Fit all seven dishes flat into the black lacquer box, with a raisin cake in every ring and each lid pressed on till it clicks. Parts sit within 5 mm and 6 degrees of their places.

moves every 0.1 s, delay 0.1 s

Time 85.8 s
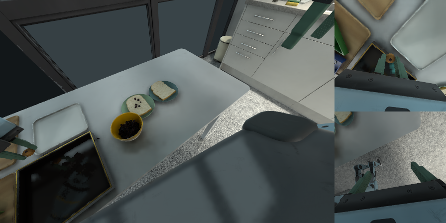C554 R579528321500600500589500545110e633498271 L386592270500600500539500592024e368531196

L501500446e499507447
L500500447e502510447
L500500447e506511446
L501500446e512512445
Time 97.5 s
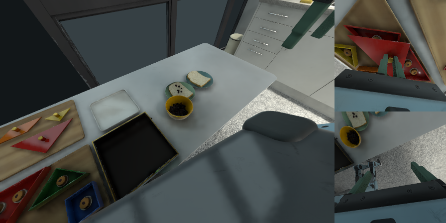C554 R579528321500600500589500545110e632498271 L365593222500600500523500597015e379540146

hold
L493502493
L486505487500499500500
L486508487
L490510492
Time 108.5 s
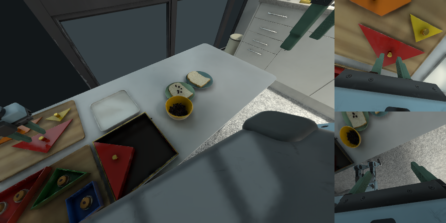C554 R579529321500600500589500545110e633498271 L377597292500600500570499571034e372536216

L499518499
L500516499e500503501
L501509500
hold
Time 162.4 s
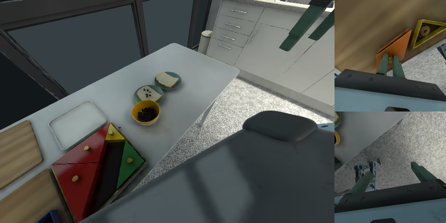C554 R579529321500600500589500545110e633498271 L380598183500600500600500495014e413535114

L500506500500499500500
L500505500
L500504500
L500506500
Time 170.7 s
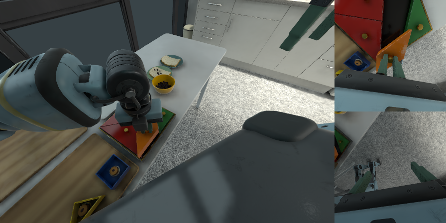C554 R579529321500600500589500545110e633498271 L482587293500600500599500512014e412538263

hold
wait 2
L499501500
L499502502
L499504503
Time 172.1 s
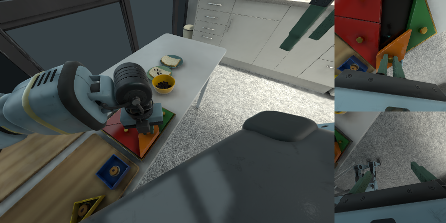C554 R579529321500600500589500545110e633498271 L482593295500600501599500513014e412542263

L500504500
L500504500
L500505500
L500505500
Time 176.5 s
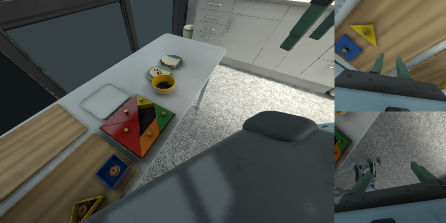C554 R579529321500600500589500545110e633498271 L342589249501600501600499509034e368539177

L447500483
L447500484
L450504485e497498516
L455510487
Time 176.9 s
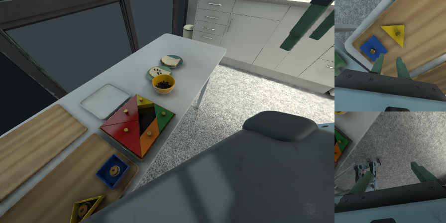C554 R579529321500600500589500545110e633498271 L322590242501600501600499510034e368539181

L465514490
L481518495
L493515499
L499508500
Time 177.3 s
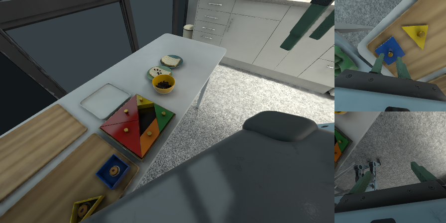C554 R579529321500600500589500545110e633498271 L312596239500600501600499509034e368540186

hold
hold
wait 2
L500499501
hold
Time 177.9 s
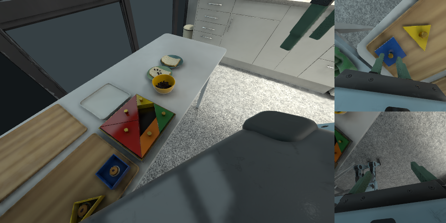C554 R579529321500600500589500545110e633498271 L312597239500600501600500510034e368540185

L500500501
hold
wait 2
L501508499
L502516499
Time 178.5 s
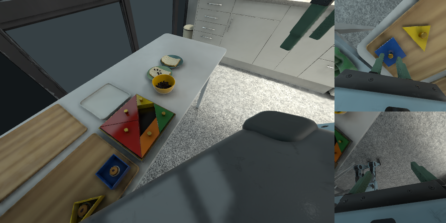C554 R579529321500600500589500545110e633498271 L312598239500600501600500509034e368541185

L502518499
L501515499
L500509499
hold
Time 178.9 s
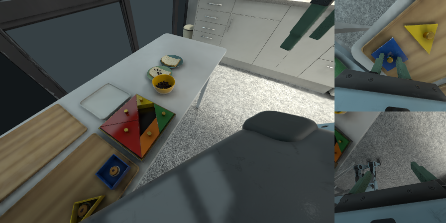C554 R579529321500600500589500545110e633498271 L313604239500600501600500510034e368543185

hold
hold
L500500500500500500466
hold
hold
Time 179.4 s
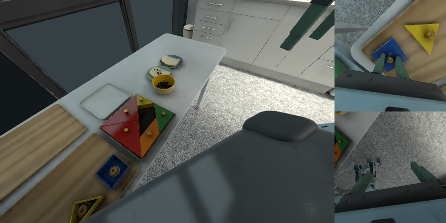C554 R579529321500600500589500545110e633498271 L313604239500600501600500510015e368543185

hold
hold
hold
L500493500
L500481500
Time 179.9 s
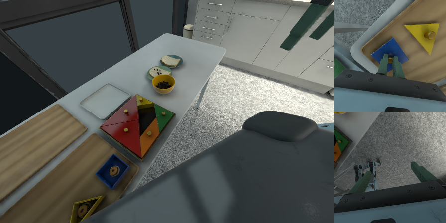C554 R579529321500600500589500545110e633498271 L313602239500600501600500509014e368542185

L508473502
L522473503
L537480505
L548490507
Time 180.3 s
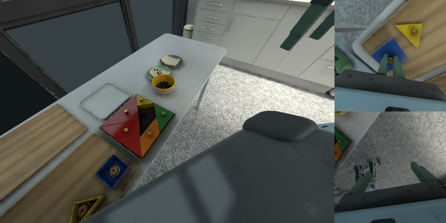C554 R579529321500600500589500545110e633498271 L321593240499600501600501509014e368539179

L555497508
L557500508
L557501508
L556501508
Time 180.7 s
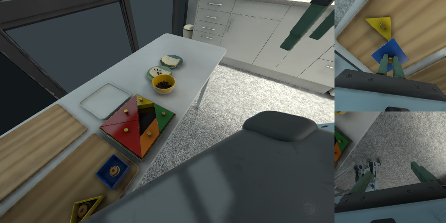C554 R579529321500600500589500545110e633498271 L345592244499600500600501509014e370539171

L556501508500499498500e500496496
L556501508
L556500508
L556501508
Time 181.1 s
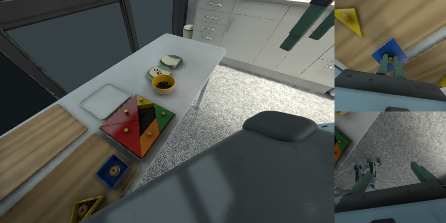C554 R579529321500600500589500545110e633498271 L369593248500600500599500510014e370539170

L556501508
L556501508500499499500
L555500508
L555500508
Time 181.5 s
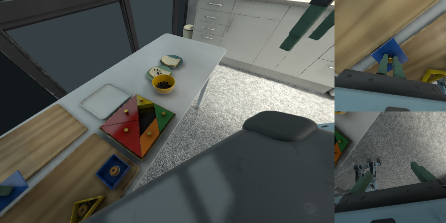C554 R579529321500600500589500545110e633498271 L396593252500600501599500511014e368540178

L556501508e497500535
L556501508
L554500508500499499500
L554500507
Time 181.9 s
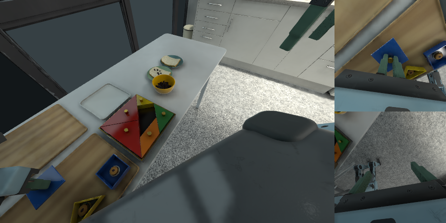C554 R579529321500600500589500545110e633498271 L417593255500600500599500512014e368541195

L555500508e509503555
L555500508e514501559
L554500508e520501560
L550500507e524502556
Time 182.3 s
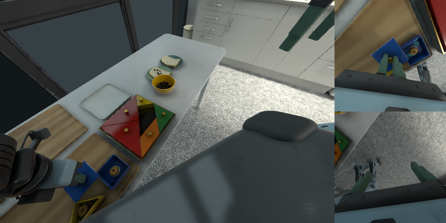C554 R579529321500600500589500545110e633498271 L444593259500600500599500512014e374542221

L542500506500499499500e522502545
L531500504
L518500502
L507500501
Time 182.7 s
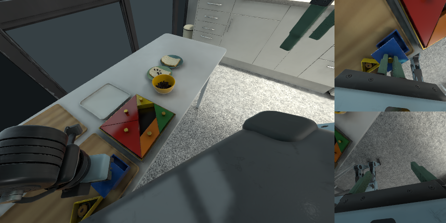C554 R579529321500600500589500545110e633498271 L455593260500600500599500513014e382542235

hold
hold
hold
L498503507
L497506513
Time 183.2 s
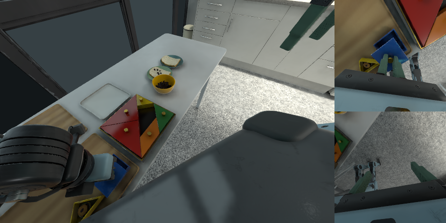C554 R579529321500600500589500545110e633498271 L455594262500600501599500513014e382543236

L497509512
L498511507
L499509503500500500500
L499506501
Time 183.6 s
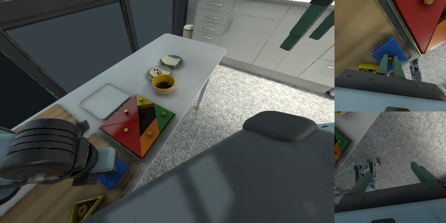C554 R579529321500600500589500545110e633498271 L454598265500600500599500513014e382545236

L500505500
L500505500
L500505500
L500506500
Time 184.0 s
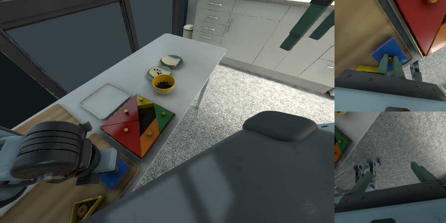C554 R579529321500600500589500545110e633498271 L454599265500600500599500513014e382546236

hold
L500505500
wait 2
L500494500
L500482500
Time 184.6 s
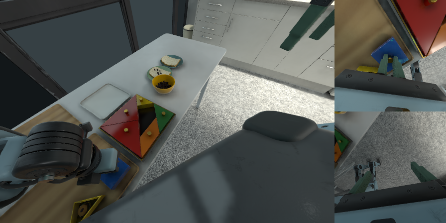C554 R579529321500600500589500545110e633498271 L454599265500600500599500513014e382546236

L500468501500502500500e501478503
L501461504500504500500
L505465516500509500500
L510476529500514500500
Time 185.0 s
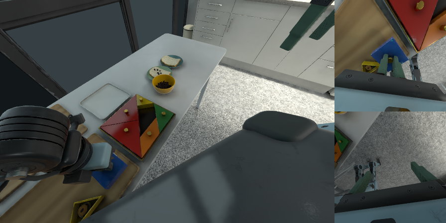C554 R579529321500600500589500545110e633498271 L454586267500600500600499508014e384537239

L515488540500518500500
L517496546500520500500
L518500549501520500500
L518500549501520500500
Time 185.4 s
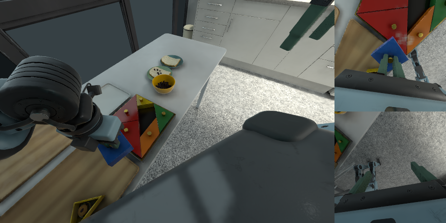C554 R579529321500600500589500545110e633498271 L461581284500600499598499481014e394536250

L518500549501520500500
L518501549501520500500
L518501549501520500500
L518502548501518500500
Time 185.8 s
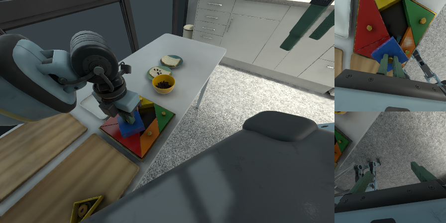C554 R579529321500600500589500545110e633498271 L469581305500600499588499452014e409536261

L516507544501512500500
L514513537502506500500
L508517524502503500500
L503517511501501500500
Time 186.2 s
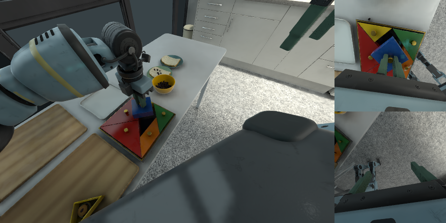C554 R579529321500600500589500545110e632498271 L475585322501600499579499439014e422537267

L500511503
hold
L500500500
hold
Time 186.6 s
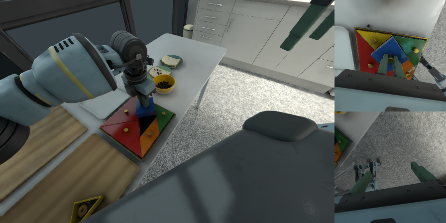C554 R579529321500600500589500545110e633498271 L475588324500600500579500439014e423539268

hold
L500502499
L500504499
L499506499
L499505500
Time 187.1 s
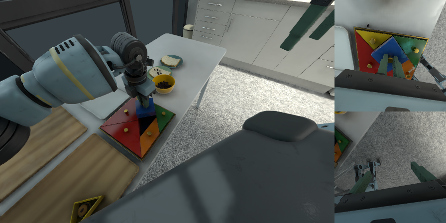C554 R579529321500600500589500545110e633498271 L475590324500600500579500439014e422540267

L500505500
L500505500
L500506500
L500506500
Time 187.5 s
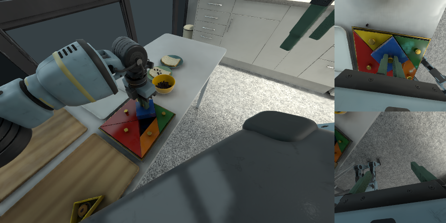C554 R579529321500600500589500545110e633498271 L475592324500600500579500439014e422541267

L500506500
L500505500
L500505500
L500505500
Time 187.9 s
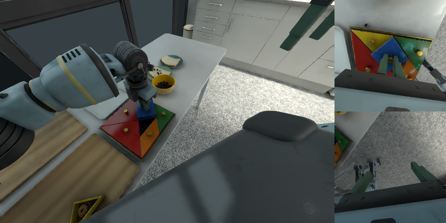C554 R579529321500600500589500545110e633498271 L475595324500600500579500439014e422542267

L500505500
L500505500
L500505500
L500505500
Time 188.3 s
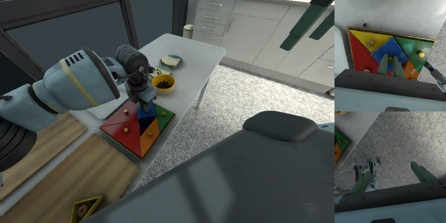C554 R579529321500600500589500545110e633498271 L475597324500600500579500439014e422544267

L500505500
L500505500
L500503499
L500502499
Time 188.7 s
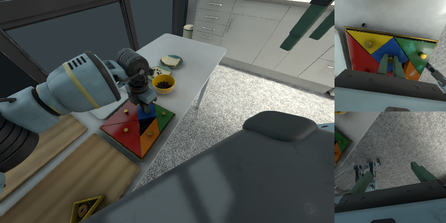C554 R579529321500600500589500545110e633498271 L475599324500600500579500439014e423544267

hold
hold
L500501500
L500500500
hold
hold
L500500500500500500520
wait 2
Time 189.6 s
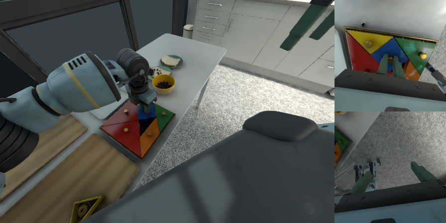C554 R579529321500600500589500545110e633498271 L475599324500600500579500439027e423544267

hold
L500494500
L500482500
L495471499
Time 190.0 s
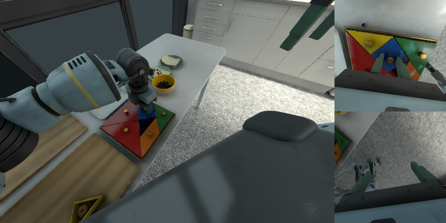C554 R579529321500600500589500545110e633498271 L475595324500600500579500439034e422543267

L487466496
L474472490500499500500
L459484485500498500500
L449495482499498500500
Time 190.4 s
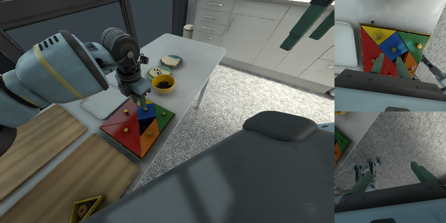C554 R579529321500600500589500545110e632498271 L464584320500600501580500440034e412537263

L447499481499498500500e458498473
L448500480500497500500
L448500480500497500500
L447501480
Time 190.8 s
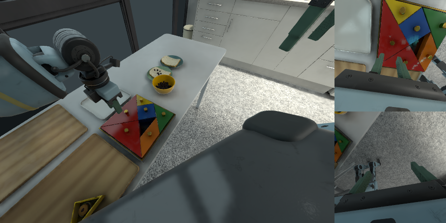C554 R579529322499600500589500545110e633499271 L444584312501600501582500443034e394538250

L447500481499498501500
L447500481499497501500
L447500481500497500500
L447500481500497500500
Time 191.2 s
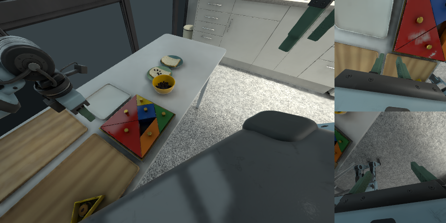C554 R579529322499600500589500545110e633499271 L421584304500600500584500446034e381539235

L448500481500497500500
L447500481500497501500e482497465
L448500481500498501500
L447500481499498500500
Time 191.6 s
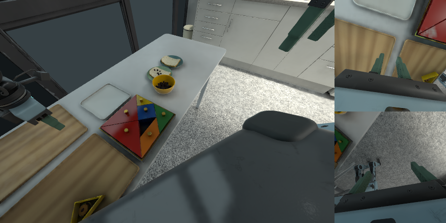C554 R579529321500600500589500545110e633498271 L395584294500600501586500450034e374538220

L447500480499497500500
L448500481500497500500
L447500481500497501500
L447500481500498501500
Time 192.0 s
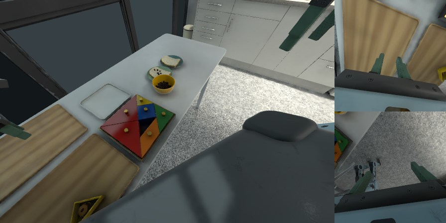C554 R579529321500600500589500545110e633498271 L375584287501600500588499453034e370538209

L447500481500498501500
L448500481500498500500
L451500482e498496491
L459500485
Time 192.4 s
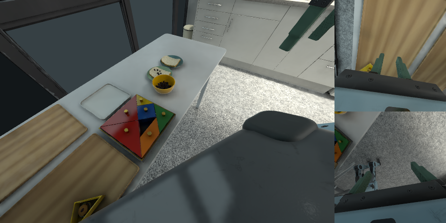C554 R579529321500600500589500545110e633498271 L350584277501600500589499455034e369538203

L471500490
L483500494
L493500498
hold
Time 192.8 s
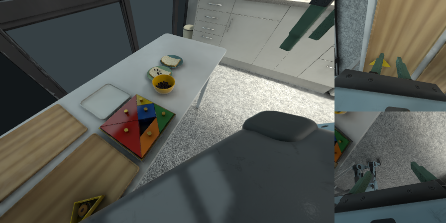C554 R579529321500600500589500545110e633498271 L342584274501600500589499455034e369537202

L500500500
hold
B497502498
B490508492
B479516483
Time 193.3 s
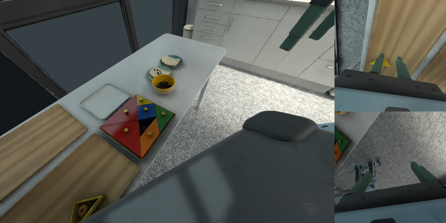C554 R579529321500600500589500545110e632498270 L342584274501600500589499455034e368537201

B469523476
B462529471
B459532468
B459532468
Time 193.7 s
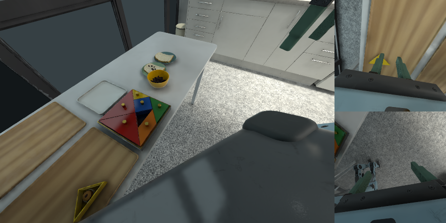C554 R579529321500600500589500545110e633498267 L342584274501600500589499455034e368537201

B463529470
B470523476
B478516483
B489508492
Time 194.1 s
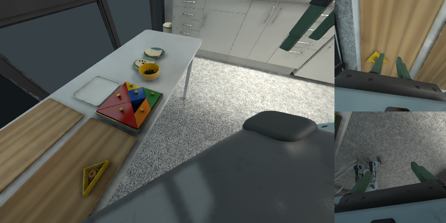C554 R579529321500600501589500545110e633498272 L342584274501600500589499455034e369537203

hold
hold
hold
hold
